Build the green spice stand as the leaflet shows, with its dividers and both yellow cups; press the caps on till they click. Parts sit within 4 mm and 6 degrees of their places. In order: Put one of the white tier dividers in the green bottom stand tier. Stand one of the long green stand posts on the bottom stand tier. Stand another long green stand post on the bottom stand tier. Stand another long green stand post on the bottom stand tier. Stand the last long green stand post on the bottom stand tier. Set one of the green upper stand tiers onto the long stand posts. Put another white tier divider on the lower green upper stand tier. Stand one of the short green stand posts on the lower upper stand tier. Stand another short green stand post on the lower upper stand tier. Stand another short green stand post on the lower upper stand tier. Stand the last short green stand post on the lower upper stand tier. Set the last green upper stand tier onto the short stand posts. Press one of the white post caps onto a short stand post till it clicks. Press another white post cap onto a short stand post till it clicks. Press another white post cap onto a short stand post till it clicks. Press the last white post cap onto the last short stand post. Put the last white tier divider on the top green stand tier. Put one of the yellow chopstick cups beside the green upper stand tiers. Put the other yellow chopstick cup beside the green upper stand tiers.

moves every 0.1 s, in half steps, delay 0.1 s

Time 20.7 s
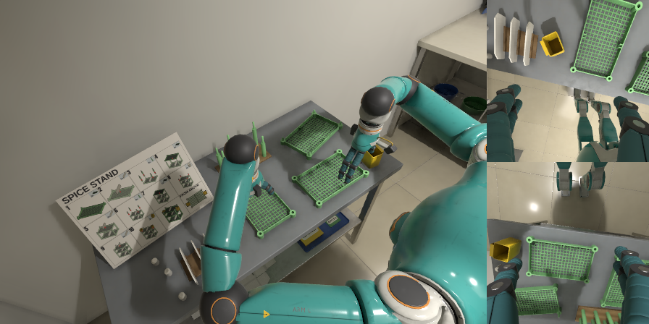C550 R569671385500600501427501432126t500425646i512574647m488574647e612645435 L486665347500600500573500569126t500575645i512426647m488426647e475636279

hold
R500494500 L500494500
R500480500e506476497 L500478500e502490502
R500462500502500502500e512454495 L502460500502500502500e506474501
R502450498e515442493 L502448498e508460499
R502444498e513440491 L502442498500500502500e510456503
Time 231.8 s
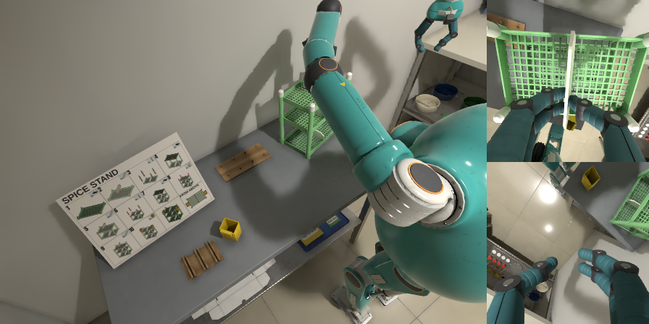C550 R640628469500600500404500527028t500477645i512522646m488522647e707592446 L552648468497600498570503571000t500507643i512493645m488492645e537600396

R500500500
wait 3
L500502500
hold
hold
L500502500
hold
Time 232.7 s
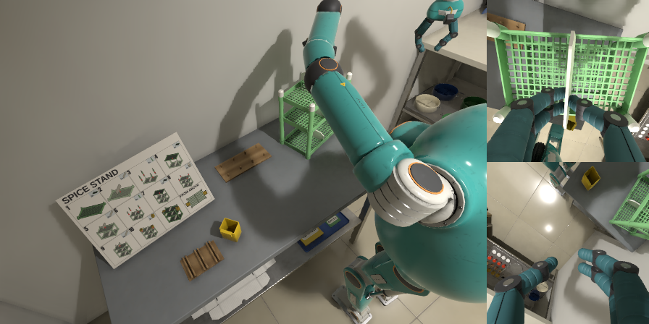C550 R640628469500600500404500527028t500477645i512522646m488522647e707592446 L552649468497600498570503571000t500507643i512493645m488492645e537600396

hold
L498500500498500502500
L500500500496500504500
L502500500493498507500
L502498500491498509500
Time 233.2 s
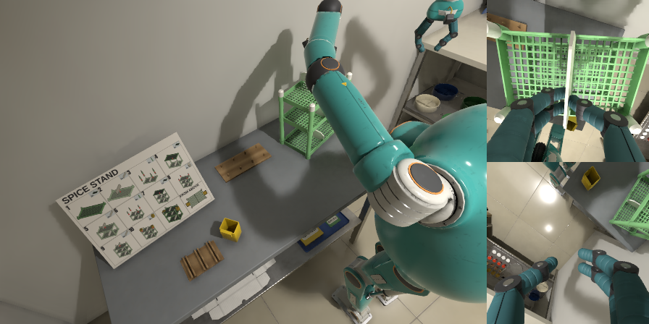C550 R640628469500600500404500527028t500477645i512522646m488522647e707592446 L552649467495600496570506571000t500507643i512493645m488492645e541600397

L502498500491498509500
L500500500495500507500
L500500500498500504500m500521488
hold
hold
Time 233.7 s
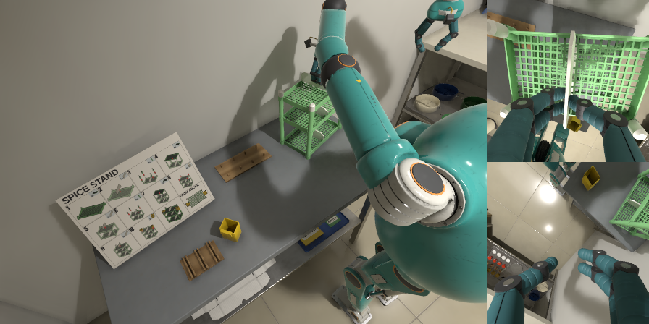C550 R640628469500600500404500527028t500477645i512522646m488522647e707592446 L552649467489599491568514572000t500507643i512493645m488492645e548600399

hold
L500502500
L500506500498500498500
L500510500
L500512502
L500512500
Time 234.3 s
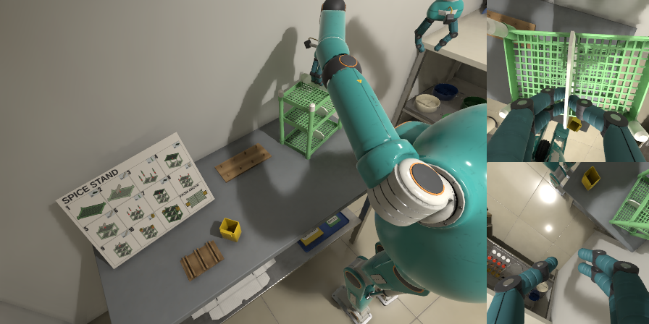C550 R640628469500600500404500527028t500477645i512522646m488522647e707592446 L552650467490599490568514572000t500507643i512493645m488492645e549601399

L500512500
L500510500
L500510500
L500512500
L500512500
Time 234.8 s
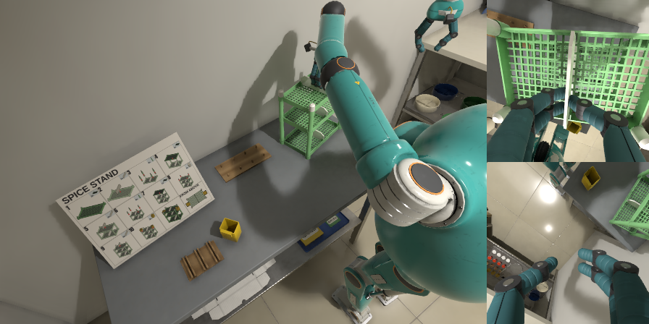C550 R640628469500600500404500527028t500477645i512522646m488522647e707592446 L552653467490599490569514571000t500507643i512493645m488492645e547603399

L500510500
L500510500
L500510500
hold
L500498500
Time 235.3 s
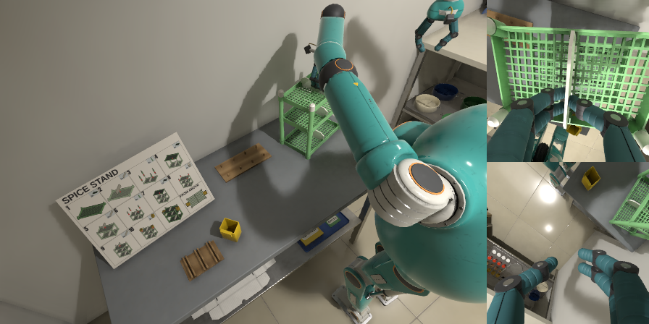C550 R640628468500600500404500527028t500477645i512522646m488522647e707592446 L552654467490599491568514572000t500507643i512493645m488492645e547603399

hold
hold
hold
L500500500
hold
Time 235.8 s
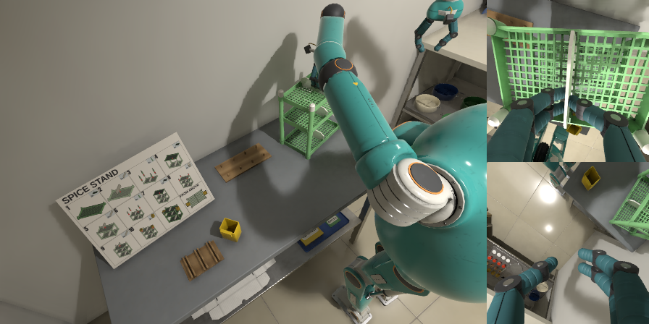C550 R640628469500600500404500527028t500477645i512522646m488522647e707592446 L552654467490599490569514571000t500507643i512493645m488492645e547603399

L500500500t500489495i500512495m500511495
R500500500 Lt500501500i500501500m500501500
Lt500501500i500499500m500499500
Lt500502500i500497500m500497500
L500500500
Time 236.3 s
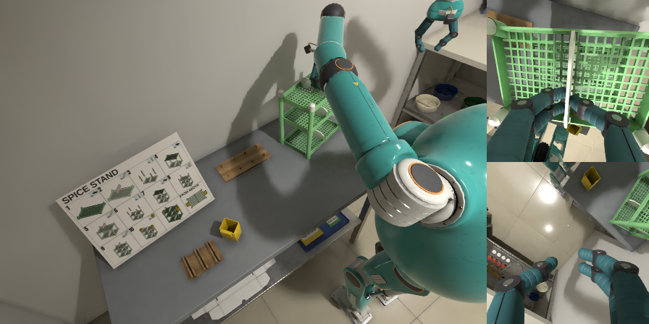C550 R640627469500600500404500527028t500477645i512522646m488522647e707592446 L552654467490599490569514571001t500510644i512492646m488491645e547603399

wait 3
Lt500502500i500498500m500498500
Lt500502501
Lt500505501i500495501m500496501
Lt500505501m500496501
Lt500505501i500496501
